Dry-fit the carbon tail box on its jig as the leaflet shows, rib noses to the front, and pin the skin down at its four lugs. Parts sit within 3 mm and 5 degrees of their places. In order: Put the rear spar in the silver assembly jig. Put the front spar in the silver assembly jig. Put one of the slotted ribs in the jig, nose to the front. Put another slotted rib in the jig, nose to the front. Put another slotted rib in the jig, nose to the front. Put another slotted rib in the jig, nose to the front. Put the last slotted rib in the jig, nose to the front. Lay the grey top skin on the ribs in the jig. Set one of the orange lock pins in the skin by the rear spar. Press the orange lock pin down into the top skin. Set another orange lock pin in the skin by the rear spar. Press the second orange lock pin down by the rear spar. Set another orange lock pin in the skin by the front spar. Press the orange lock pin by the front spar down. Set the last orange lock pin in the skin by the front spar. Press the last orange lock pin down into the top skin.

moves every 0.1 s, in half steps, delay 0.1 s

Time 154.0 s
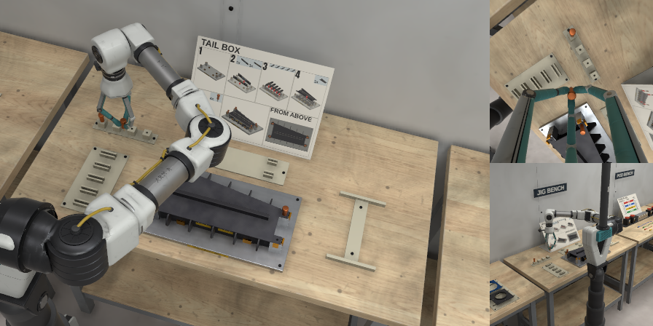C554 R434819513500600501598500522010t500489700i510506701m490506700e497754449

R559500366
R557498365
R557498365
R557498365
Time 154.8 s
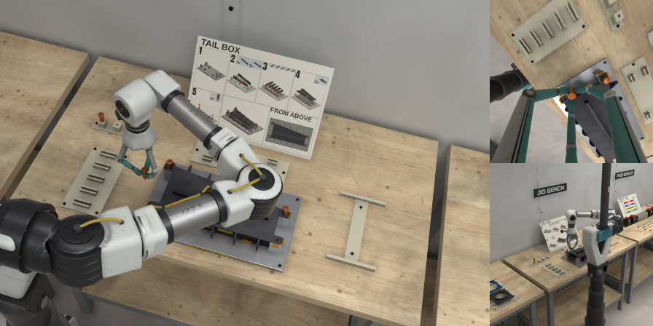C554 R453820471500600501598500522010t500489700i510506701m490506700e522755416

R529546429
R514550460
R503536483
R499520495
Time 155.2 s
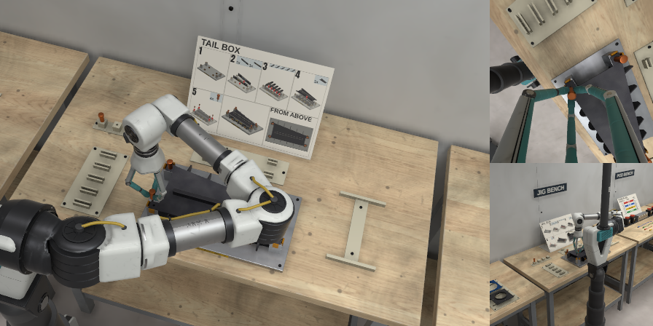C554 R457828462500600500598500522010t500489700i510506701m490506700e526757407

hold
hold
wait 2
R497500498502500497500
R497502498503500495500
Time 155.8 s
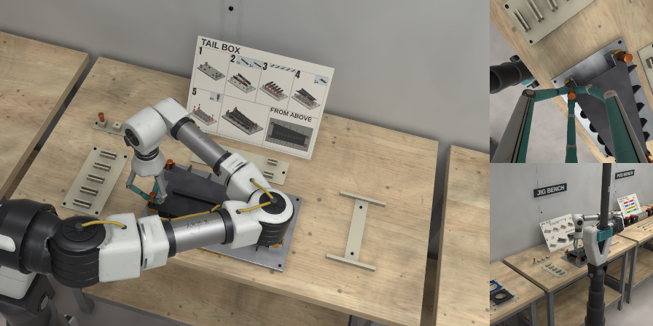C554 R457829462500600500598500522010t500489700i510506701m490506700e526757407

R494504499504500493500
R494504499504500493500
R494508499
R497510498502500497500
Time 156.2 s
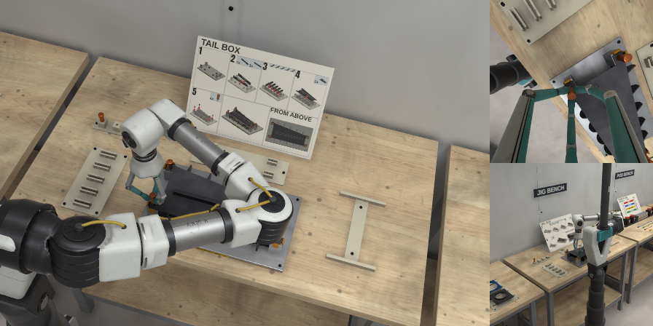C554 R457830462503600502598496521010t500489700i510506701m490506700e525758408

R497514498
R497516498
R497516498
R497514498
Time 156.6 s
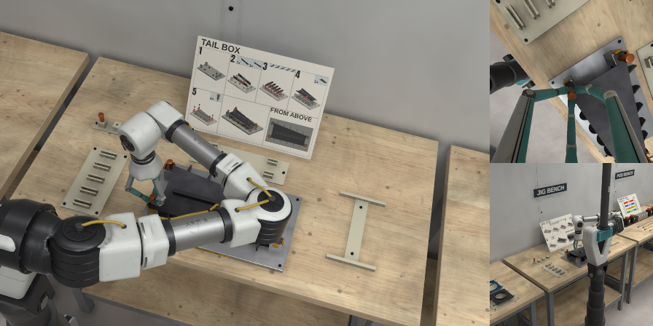C554 R457832462504600502598495521010t500489700i510506700m490506700e525759408

R498512499
hold
hold
hold
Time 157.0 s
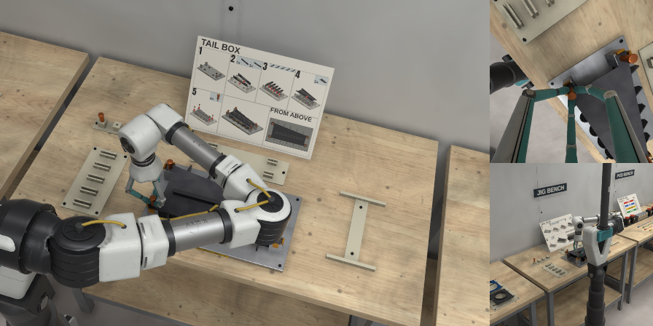C554 R457834462504600502598495521010t500489699i510506700m490506700e525759408

Rt500500501i500500499m501500499
Rt500500501i500500499m501500500
Rt500500499i500500501m499500500
Rt500499499i500500501m499500500
Rt500498499i501501500m498501500
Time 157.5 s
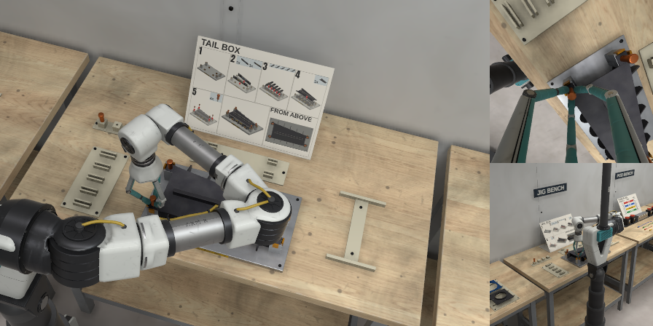C554 R457834462504600502598495521013t500487699i511507701m488506700e525759408

Rt500498500i502501499m498501500
Rt500495500i506503499m496503500
hold
Ri503502500
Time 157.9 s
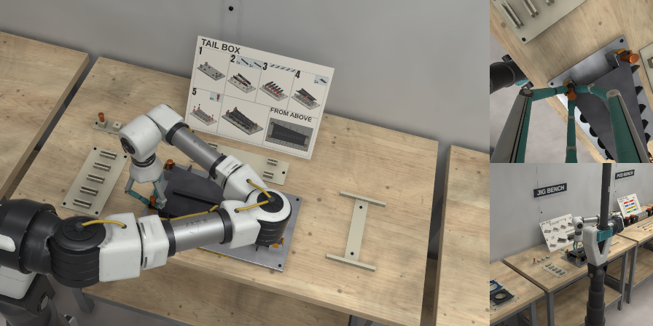C554 R457834462504600502598495521023t500483699i516509700m485509700e525759408

R497498498
R497496498
R497484498m500500499
R497470498
R501458498i500499500
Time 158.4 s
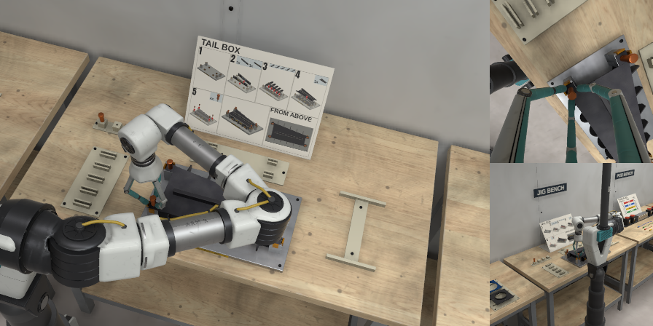C554 R457832462504600502598495521024t500482699i516510700m484509699e525759408

R507452500499500502500
R519464504497500505500
R528478504496500507500
R524492502496500507500
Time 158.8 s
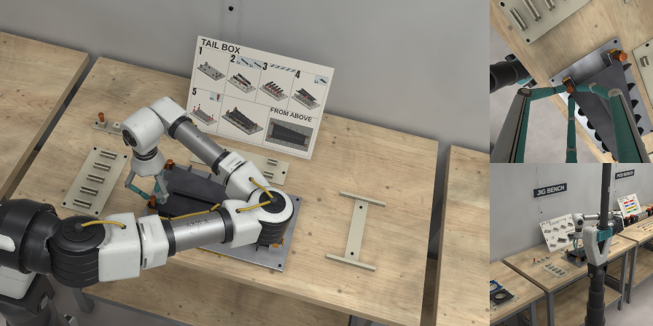C554 R460827463502600501598498522024t500482699i516509700m484509699e526756406

R513498501
R504504500
R498512499
R497516498
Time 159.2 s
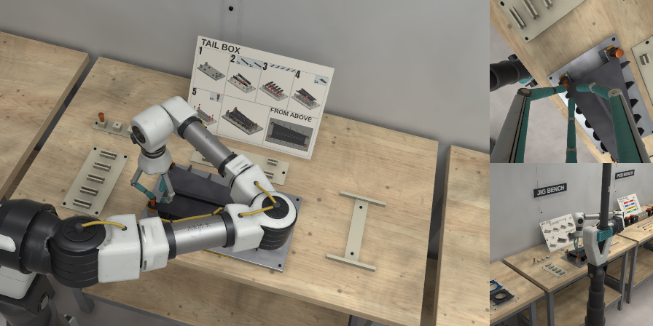C554 R462828463500600500598500522024t500482699i516509700m484509699e527756404

R497520498
R498522499
R498526499t500498501
R500524500
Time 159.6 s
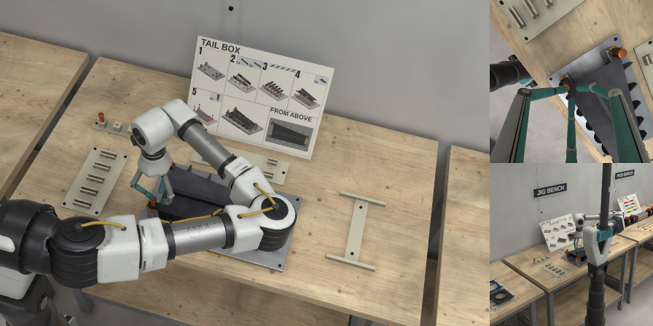C554 R461830463500600500598500522023t500485698i516509700m484509699e527757403

Rt500496502
Rt500495503
Rt500494503
hold
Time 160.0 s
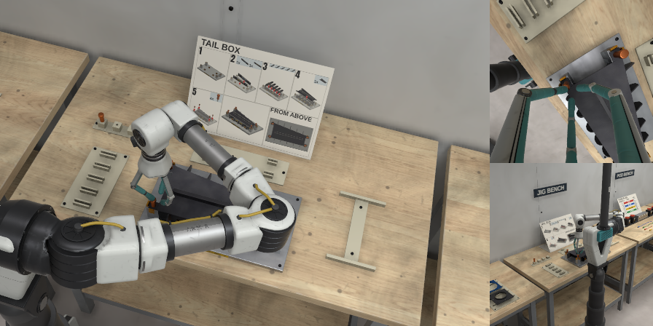C554 R461830463499600500598501522023t500485698i516509700m484509699e527757403

Rt500493503
R500512500t500490503i501501499m498501500
R498498503t500489504
R491482511t500489504i501501500
R472470537t500489503
R451464564t500493502
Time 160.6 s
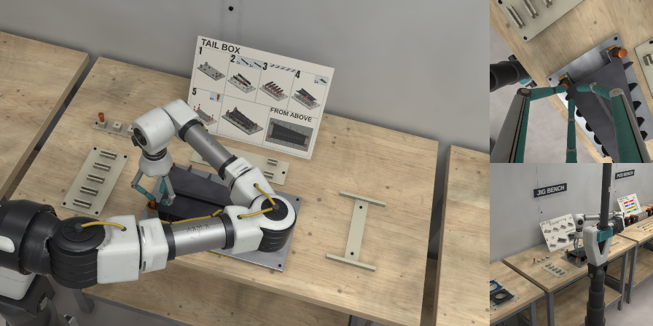C554 R461829464499600500598501522031t500475701i518510699m482510699e526757406

R434470591t500503499
R425482607t500507498e443500615
R420490615e432502618
R416496618
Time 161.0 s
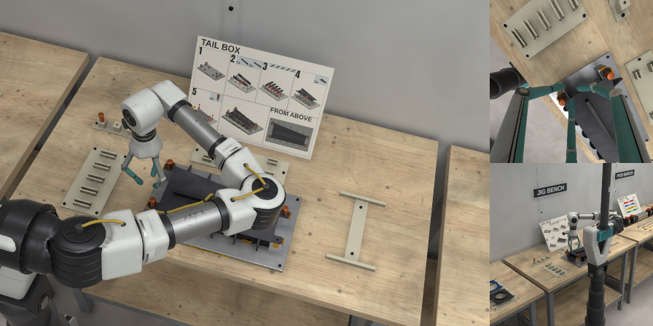C554 R452825478500600500598500522029t500478700i518510700m482510699e517758424

R416498618
R418498619
R417498620
R417498620
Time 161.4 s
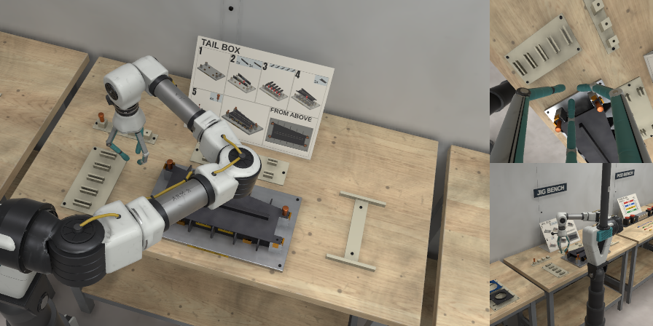C554 R439825497500600499598500522029t500479700i518510700m482510699e504758442

R417498620
R415498620
R418498619
R418500619
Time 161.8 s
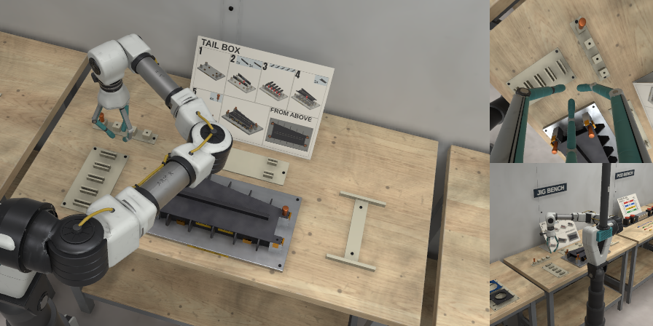C554 R425825520500600499598500522029t500479700i518510700m482510699e486757456

R418502619503498499500
R420510615
R429532600
R443554578
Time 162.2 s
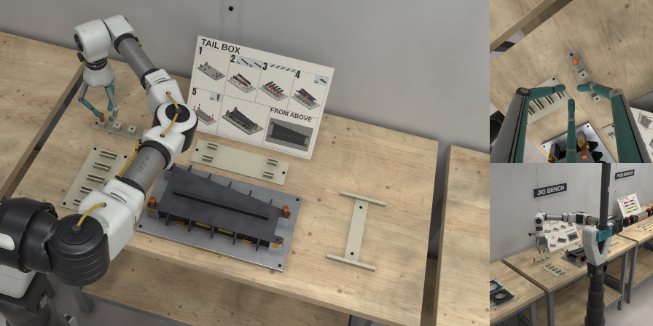C554 R414826536500600499597500522029t500479700i518510700m482510699e465755467

R465564549
R482560524
R493542508
hold
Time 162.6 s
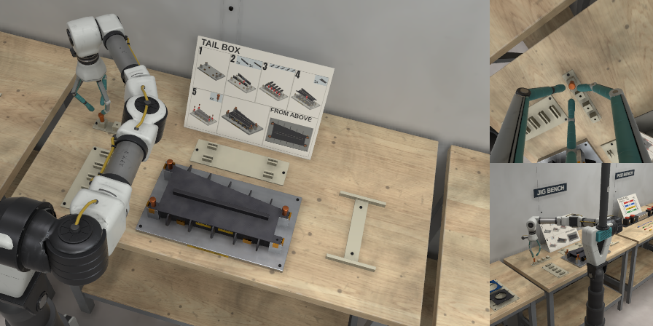C554 R409837545500600499597500522029t500479700i518510700m482510699e455758469

hold
hold
hold
hold
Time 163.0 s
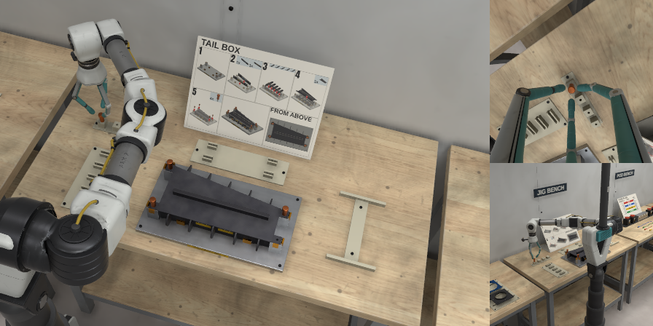C554 R409838545500600500597500523029t500479700i518510700m482510699e455759468

R499512497
R499526497
R499540497
R499542497
R499532497
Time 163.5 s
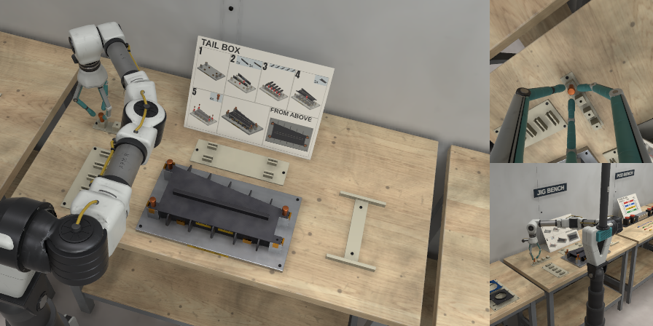C554 R409842545500600500597500522029t500479700i518510700m482510699e454762468

hold
hold
hold
R497498498
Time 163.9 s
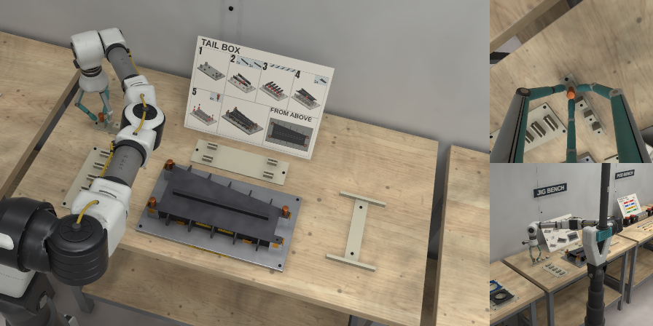C554 R409845545500600500597500522029t500479700i518510700m482510699e454763468

hold
Rt500510500i492495500m508495501
hold
Rm507496500
Ri498499500
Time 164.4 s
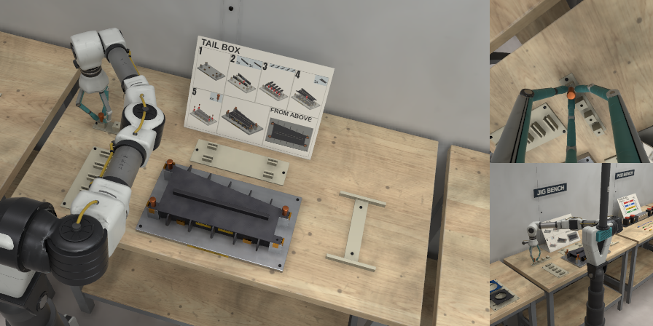C554 R409845545500600500597500522012t500488700i511506700m489506700e454763468

Rt500503499i497499499m502499499
Rt500504498i495498498m503498498
Rt500504498i494497498m504497498
Rt500504498i493496498m505497497
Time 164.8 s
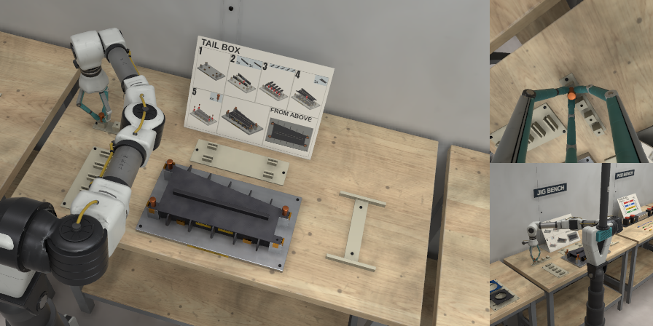C554 R409845545500600500597500522011t500489699i510506700m489506700e454763468

Ri492495497m506496497
Rm507496498
hold
hold
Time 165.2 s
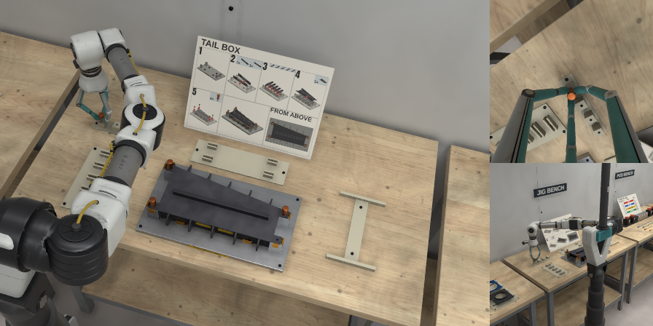C554 R409845545500600500597500522010t500489699i510506699m489505699e454763468

R497484498
R497472498
R497452498
R499436497
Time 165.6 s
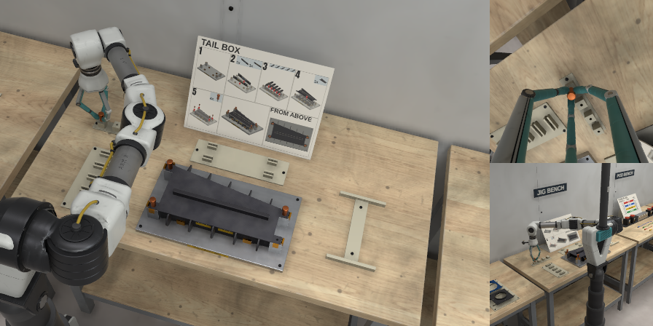C554 R409843545500600500597500523010t500489699i510506699m490505700e455761468

R502412497
R509392489
R533392471
R559406449
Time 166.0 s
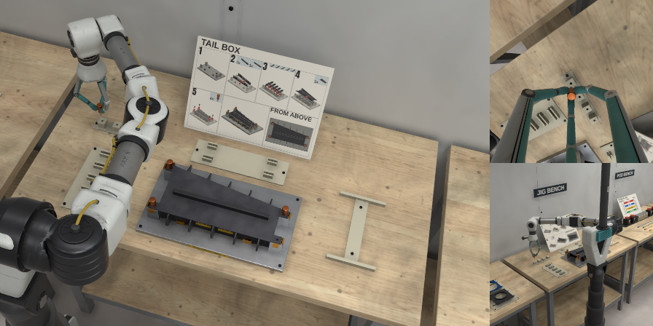C554 R410827543500600500597500523010t500489699i510506699m490505700e460754468

R587436430
R602462416
R610484409
R612494405e628518426
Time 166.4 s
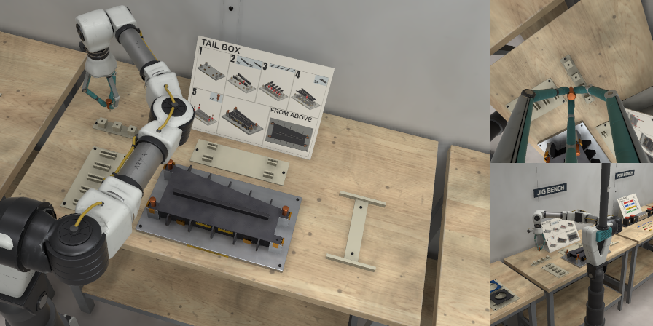C554 R426820532500600501597499522010t500489699i510506699m490505700e480752461

R612496405
R612498405
R612498405
R611498407
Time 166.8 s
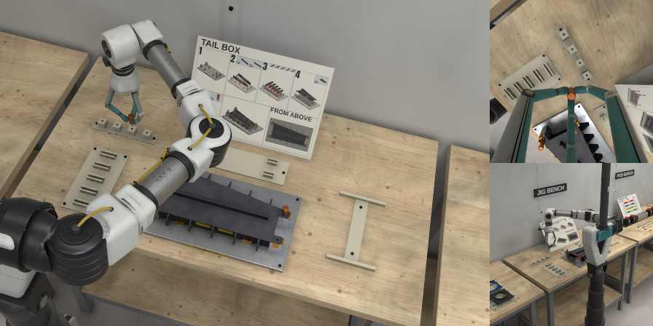C554 R444820517500600501597500523010t500489699i510506699m490505700e499754447

R613498408
R613498408
R613498408
R611496407
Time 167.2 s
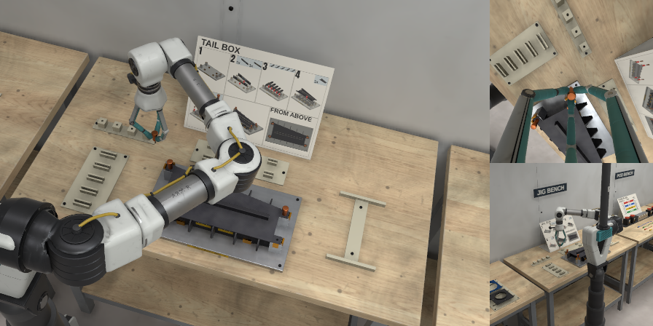C554 R460820504500600501597500523010t500489699i510506699m490505700e514754430

R612496405
R612498405
R612498405
R611498407
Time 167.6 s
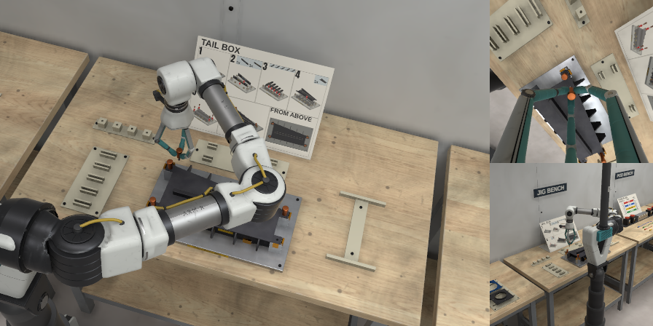C554 R478820489500600501597500523010t500489699i510506699m490505700e525753411

R613496408
R613496408
R613498408
R611496407
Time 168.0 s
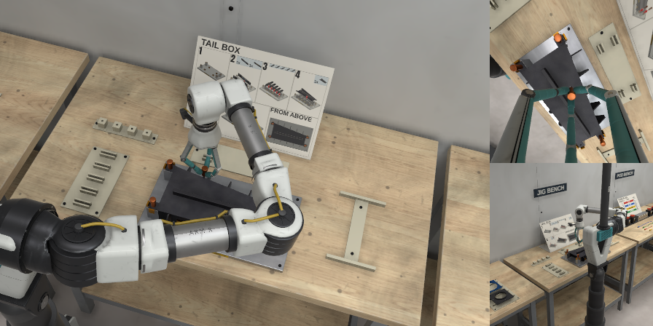C554 R497820475500600501597500522010t500489699i510506699m490505700e531750390

R611496407
R611496407
R614496406
R614498406
